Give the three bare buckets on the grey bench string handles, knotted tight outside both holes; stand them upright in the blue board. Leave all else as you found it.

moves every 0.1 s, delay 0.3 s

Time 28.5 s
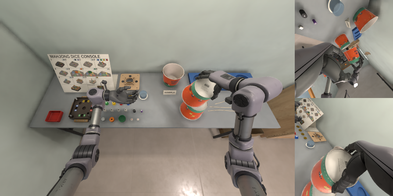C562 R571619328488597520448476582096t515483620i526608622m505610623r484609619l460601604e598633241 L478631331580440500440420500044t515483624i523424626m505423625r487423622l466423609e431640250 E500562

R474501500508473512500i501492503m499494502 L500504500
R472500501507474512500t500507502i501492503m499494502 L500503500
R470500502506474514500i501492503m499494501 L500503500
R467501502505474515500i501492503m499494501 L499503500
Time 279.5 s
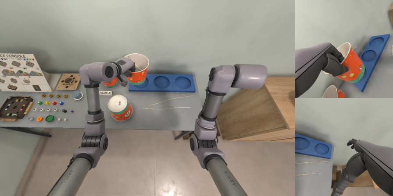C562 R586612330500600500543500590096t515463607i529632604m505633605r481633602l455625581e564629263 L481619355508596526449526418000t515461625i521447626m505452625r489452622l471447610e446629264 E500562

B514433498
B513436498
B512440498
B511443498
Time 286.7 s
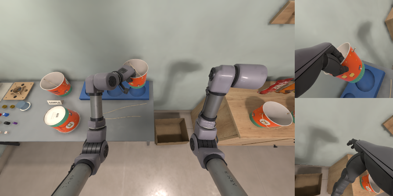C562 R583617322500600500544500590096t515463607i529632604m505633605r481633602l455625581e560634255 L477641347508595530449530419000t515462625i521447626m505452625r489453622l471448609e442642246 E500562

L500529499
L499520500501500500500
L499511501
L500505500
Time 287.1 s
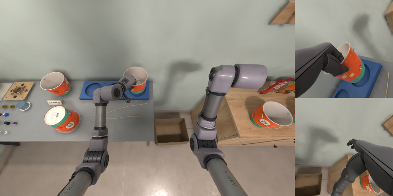C562 R583617322500600500544500590096t515463607i529632604m505633605r481633602l455625581e560634255 L477658347507594533450532420000t515462625i521447626m505452625r489453622l471448609e442647239 E500562

hold
hold
hold
hold
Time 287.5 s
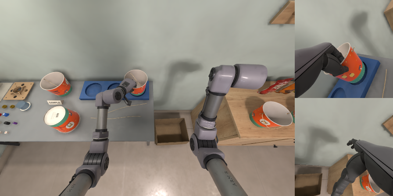C562 R583617322500600500544500590096t515463607i529632604m505633605r481633602l455625581e560634255 L476663347507594534450533420000t515462625i521447626m505452625r489453622l471448609e442647238 E500562

hold
L499500500
hold
hold
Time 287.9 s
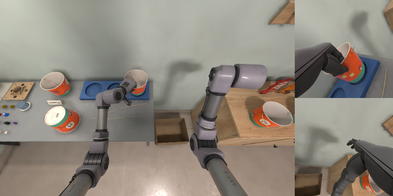C562 R583617322500600500544500590096t515463607i529632604m505633605r481633602l455625581e560634255 L477663347507594534450533420000t515462625i521447626m505452625r489453622l471448609e442647238 E500562

hold
hold
hold
L500501500
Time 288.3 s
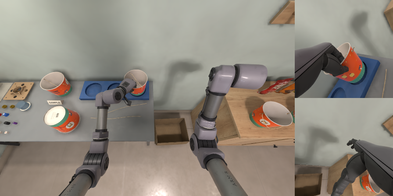C562 R583617322500600500544500590096t515463607i529632604m505633605r481633602l455625581e560634255 L476663347507594534450533420000t515462625i521447626m505452625r489453622l471448609e442647238 E500562

L500503500
L500507500500500499500
L500510500
L500513500
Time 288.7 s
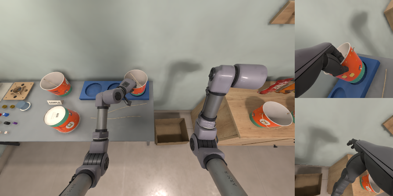C562 R583617322500600500544500590096t515463607i529632604m505633605r481633602l455625581e560634255 L476663347507594534450533420000t515462625i521447626m505452625r489453622l471448609e442647238 E500562

L501513500
L501511500
L500508500
L499505500
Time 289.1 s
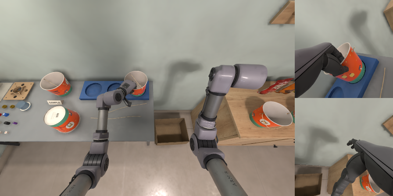C562 R583617322500600500544500590096t515463607i529632604m505633605r481633602l455625581e560634255 L476668347508594534450533420000t515462625i521447626m505452625r489453622l471448609e442648236 E500562

L500503501
hold
hold
hold
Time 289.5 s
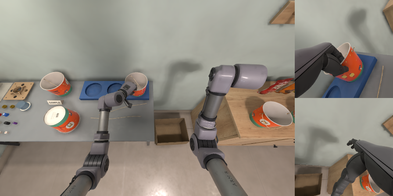C562 R583617322500600500544500590096t515463607i529632604m505633605r481633602l455625581e560634255 L476670347508594534450533420000t515462625i521447626m505452625r489453622l471448609e442648236 E500562

Lt501495498i500504499m500501499
Lt500498500i500501500m500501500r500500499
Lt500501500i500499500m500499500r500499500
Ll500499500
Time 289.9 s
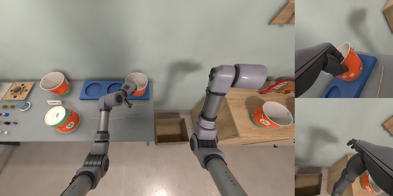C562 R583617322500600500544500590096t515463607i529632604m505633605r481633602l455625581e560634255 L476671347508594534450533420000t515462625i521447626m505452625r489453622l471448609e442648236 E500562

Lt500501500m500499500r500499500l500498500
Lt500501500i500499500m500499500r500498500
Lt500503500i500497500m500497500r500496500l499496500
Lt500507500i501493500m500491500r499493500l499495500
Lt500509500i501491500m500489500r499487500l498490500
Lt500510499i501490499m500489499r499485500l498493500
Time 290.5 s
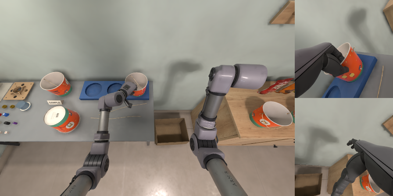C562 R583617322500600500544500590096t515463607i529632604m505633605r481633602l455625581e560634255 L477671347508594534450533420002t515464625i521445626m505450625r489450622l470446609e442648236 E500562

Lt500508499i501491499m500488500r499489500l498490500
Li501494500r499491500l498492500
Lt500501500
Lm500498500
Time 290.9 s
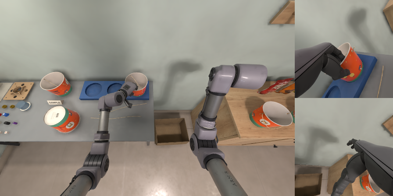C562 R583617322500600500544500590096t515463607i529632604m505633605r481633602l455625581e560634255 L477671347508594534450533420021t515473624i522435625m505438625r488437622l469437609e442648236 E500562

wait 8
L500499500
L500496499
L499492499
L499485500
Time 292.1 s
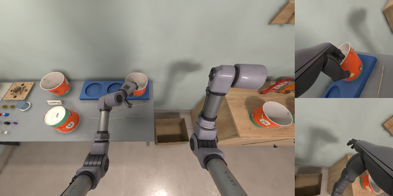C562 R583617322500600500544500590096t515463607i529632604m505633605r481633602l455625581e560634255 L477671347508594534450533420030t515475624i523430626m505431625r487430622l467430609e442648236 E500562

L500477500
L500471498
L500469495t500502500i500499500m500498500r500498500l500498500
L500467489t500504500i500496500m500496500r500496500l499496500
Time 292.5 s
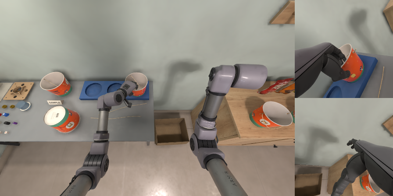C562 R583617322500600500544500590096t515463607i529632604m505633605r481633602l455625581e560634255 L476667347508594534450533420030t515475624i522430626m505431625r487430622l467430609e442648236 E500562

L500465485
L500466483
L500469484
L500476487
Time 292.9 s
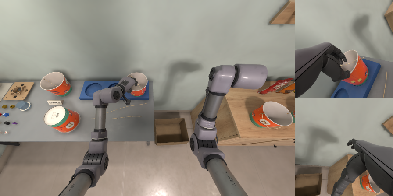C562 R583617322500600500544500590096t515463607i529632604m505633605r481633602l455625581e560634255 L476652344508594534450533420034t515478624i523428626m505428625r487428622l467427609e441647238 E500562

L500485492
L500493496
hold
hold
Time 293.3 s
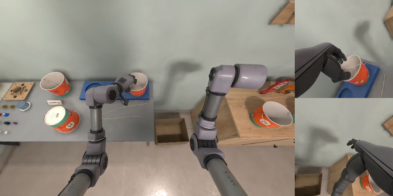C562 R583617322500600500544500590096t515463607i529632604m505633605r481633602l455625581e560634255 L476641338508594534450533420037t515479624i523426626m505427625r487426622l466426609e441647238 E500562

hold
L501502500501504503500
L502505499503510506500
L502510498506519511500
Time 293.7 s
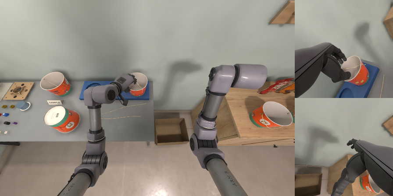C562 R583617322500600500544500590096t515463607i529632604m505633605r481633602l455625581e560634255 L476639337508594534450533420037t515479624i523426626m505427625r487426622l466426609e441647239 E500562

L502514497509527516500
L503517497511532519500
L503517497512533519500
L503517497513534519500
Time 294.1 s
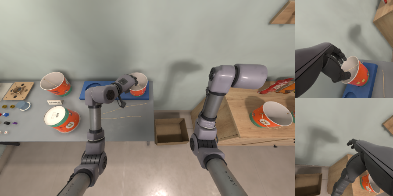C562 R583617322500600500544500590096t515463607i529632604m505633605r481633602l455625581e560634255 L477643336503591540427529439037t515479624i523426626m505427625r487426622l466426609e439647238 E500562

L503515497514534518500
L504512497517534516500
L505509498520534512500
L505508498523534510500
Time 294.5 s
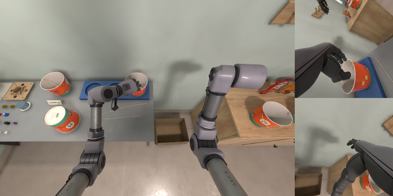C562 R583617322500600500544500590096t515463607i529632604m505633605r481633602l455625581e560634255 L478649336502584554403515480037t515479624i523426626m505427625r487426622l466426609e438646239 E500562

L505506499524533508500
L505505500525532507500
L505504500526532506500
L504501499529530504500
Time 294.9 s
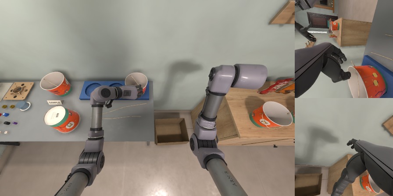C562 R583617322500600500544500590096t515463607i529632604m505633605r481633602l455625581e560634255 L481652335524563574407493536037t515479624i523426626m505427625r487426622l466426609e437646239 E500562

L504497497530527501500
L503496496532525498500
L503494497534524496500
L502493497535524496500
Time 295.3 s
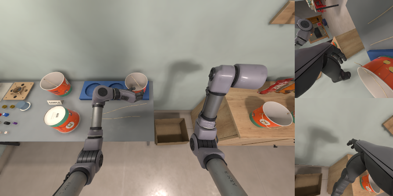C562 R583617322500600500544500590096t515463607i529632604m505633605r481633602l455625581e560634255 L484652335551537577428470562037t515479624i523426626m505427625r487426622l466426609e435645240 E500562

L501492497536522495500
L498491496536518494500
L494490494538514492500
L491490493539511491500
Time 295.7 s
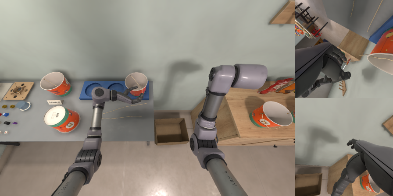C562 R583617322500600500544500590096t515463607i529632604m505633605r481633602l455625581e560634255 L486647333580493559450439561037t515479624i523426626m505427625r487426622l466426609e434645241 E500562

L490490493540510490500
L491489494538508490500
L491488495535507490500
L493491495526506492500
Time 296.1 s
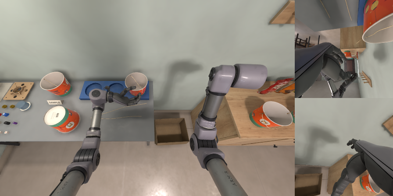C562 R583617322500600500544500590096t515463607i529632604m505633605r481633602l455625581e560634255 L484642329586460533450421534038t515479624i523426626m505427625r487426622l466426609e432644241 E500562

L496494497517504495500
L499497499508502498500
hold
hold
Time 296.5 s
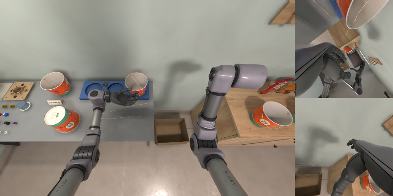C562 R583617322500600500544500590096t515463607i529632604m505633605r481633602l455625581e560634255 L480637326581441503441419504038t515479624i523426626m505427625r487426622l466426609e432643244 E500562

B500501500
B499510500
B498525500
B496537500
B496540500
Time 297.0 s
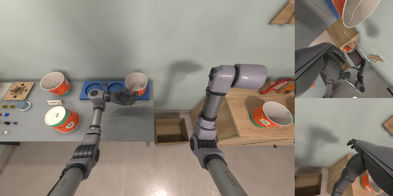C562 R583617322500600500544500590096t515463607i529632604m505633605r481633602l455625581e560634255 L480637326580440499440420501038t515479624i523426626m505427625r487426622l466426609e432642245 E500562

B497532500
L502500500 B498516500
hold
B500499500
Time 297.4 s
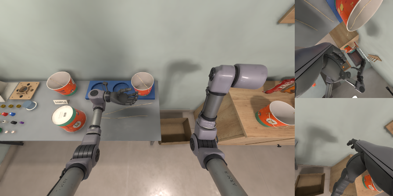C562 R579614329500600500544500590096t515463607i529632604m505633605r481633602l455625581e558631262 L476634332580440500440420501038t515479624i523426626m505427625r487426622l466426609e429639251 E500562

B500501500
B500503500
B500505500
B500506500
